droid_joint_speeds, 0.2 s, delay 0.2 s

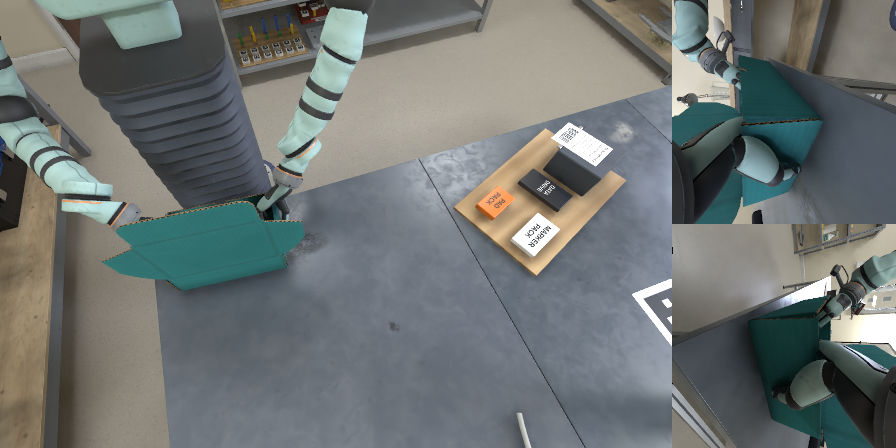R joints 17 17 -30 86 57 -53 -66, 471 -74 785, 58 -2 -81, -1 100 -4, 5, tips 11 32 103, 17 50 103, 4 49 103. L joints 68 45 -118 87 115 23 -90, 477 155 779, 60 2 -80, -4 100 0, 6, tips 14 -29 104, 16 -45 106, 3 -49 103. Torso joints 326. Base. Camera 868 176 1483, -46 14 -88, 31 95 -2

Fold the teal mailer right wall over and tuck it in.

[-0.04, 0.07, 0.02, 0.13, 0.03, -0.07, 0.06, 1.00, -0.005, 0.001, 0.000, 0.000, 0.000, 0.000, 0.000, 0.000, 0.000, 0.10, -0.02, -0.08, 0.09, 0.17, 0.07, -0.13, 1.00, -0.003, 0.030, 0.015, 0.002, -0.021, 0.011, 0.000, -0.010, 0.005, 0.001, 0.000, 0.000, 0.00]
